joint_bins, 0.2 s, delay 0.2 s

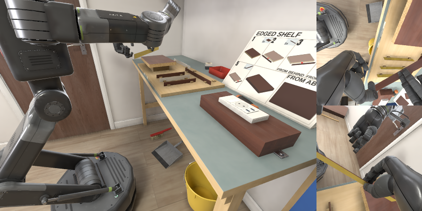R joints 86 10 -62 53 -70 97 108, 514 6 1031, -5 7 -100, -50 86 8, 0, tips 14 38 124, 23 50 125, 6 50 125, -10 43 56, -22 42 51. L joints 81 50 -74 131 75 -63 -158, 415 36 1034, 48 -85 -23, 12 -20 97, 17, tips 17 -24 107, 17 -69 108, 6 -43 74, -10 -40 66, -21 -39 60. Torso joints 287. Base. Camera 25 -742 1147, 50 71 -49, 81 -59 -3

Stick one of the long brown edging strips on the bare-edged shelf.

128 128 128 128 128 128 128 0 128 128 128 128 128 128 128 128 128 128 128 128 128 128 128 128 128 128 128 128 128 128 46 128 128 128 128 128 128 128 128 128 128 128 128 128 128 128 128 145 105 154
